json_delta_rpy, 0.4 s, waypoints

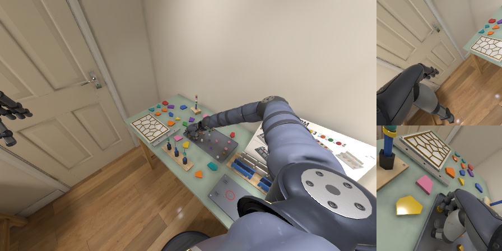R 599 -356 8, 0 0 -100, 97 25 0, 14, tips 17 27 106, 17 67 108, 7 44 74, -10 40 66, -22 39 60. L 549 217 439, 0 0 -100, -100 0 0, 96, tips 15 12 123, 21 -106 124, 4 -106 125, -13 -107 122, -28 -104 102. Base. Head -31 44. Camera 121 -42 664, 62 -37 -69, -51 -86 0

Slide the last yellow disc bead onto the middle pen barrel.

{"right": {"position": {"x": -7.6, "y": -4.8, "z": 8.9}, "rotation": {"roll": 0.0, "pitch": 0.0, "yaw": 0.5}, "thumb": {"thumb_x": 0.5, "thumb_y": -0.3, "thumb_z": 0.9}, "index": {"index_x": 0.0, "index_y": 1.0, "index_z": 0.0}, "middle": {"middle_x": 0.0, "middle_y": 0.0, "middle_z": 0.1}, "ring": {"ring_x": -0.1, "ring_y": -0.2, "ring_z": -0.8}, "little": {"little_x": 0.2, "little_y": 0.0, "little_z": 0.0}}, "left": {"position": {"x": 0.2, "y": -0.2, "z": -0.1}}, "head": {"pan": 0.1, "tilt": 0.1}}
